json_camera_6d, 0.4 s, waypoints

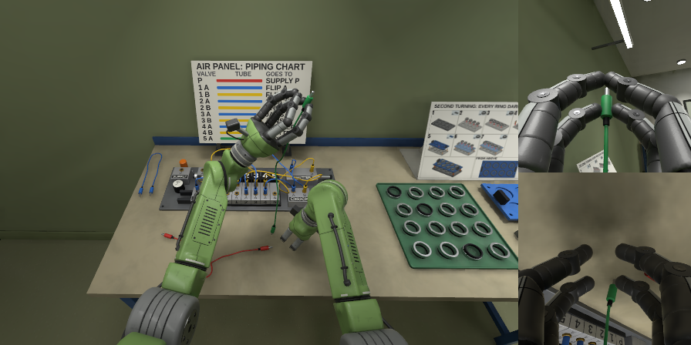R 107 198 784, -20 55 81, -65 55 -53, 21, tips 18 -19 147, 18 18 147, -18 18 147, -18 -19 147. L 81 -147 520, 70 -63 -34, 35 72 -60, 0, tips 18 6 146, 18 -7 146, -18 -9 147, -18 15 147. Base. Head 0 46. Camera 749, 0 -70 -72
{"right": {"position": [0.107, 0.198, 0.784], "rotation": [0.735, 0.631, -0.247, -0.648, 0.547, -0.531], "gripper": 0.021, "thumb": [0.018, -0.019, 0.147], "index": [0.018, 0.018, 0.147], "middle": [-0.018, 0.018, 0.147], "ring": [-0.018, -0.019, 0.147]}, "left": {"position": [0.081, -0.147, 0.520], "rotation": [-0.621, -0.300, -0.724, 0.352, 0.718, -0.600], "gripper": 0.000, "thumb": [0.018, 0.006, 0.146], "index": [0.018, -0.007, 0.146], "middle": [-0.018, -0.009, 0.147], "ring": [-0.018, 0.015, 0.147]}, "base": [0.000, 0.000, 0.000], "head": [0.000, 0.798]}

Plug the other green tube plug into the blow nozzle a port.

{"right": {"position": [0.096, 0.202, 0.788], "rotation": [0.738, 0.626, -0.250, -0.641, 0.536, -0.549], "gripper": 0.021, "thumb": [0.018, -0.018, 0.147], "index": [0.018, 0.018, 0.147], "middle": [-0.018, 0.019, 0.147], "ring": [-0.018, -0.019, 0.147]}, "left": {"position": [0.081, -0.147, 0.520], "rotation": [-0.621, -0.300, -0.724, 0.352, 0.718, -0.600], "gripper": 0.001, "thumb": [0.018, 0.003, 0.145], "index": [0.018, -0.002, 0.144], "middle": [-0.018, -0.003, 0.144], "ring": [-0.018, 0.005, 0.143]}, "base": [0.000, 0.000, 0.000], "head": [0.000, 0.799]}
